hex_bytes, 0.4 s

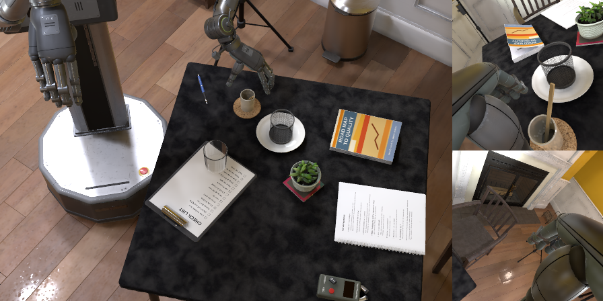R -337 1068 881, 0 100 0, 17 0 -99, 114, tips 18 -13 147, 25 124 148, 5 125 149, -15 125 145, -33 123 122. L 65 1747 1387, -3 98 -17, -98 1 21, 114, tips 18 13 147, 25 -124 148, 5 -125 149, -15 -125 144, -33 -122 123. Camera 2614, -1 84 54, 100 1 0

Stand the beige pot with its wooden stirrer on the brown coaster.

800800800800800800000800800800800800800800800800800800800800800800809801743800800800000800800800800800800800800800800800800800800800
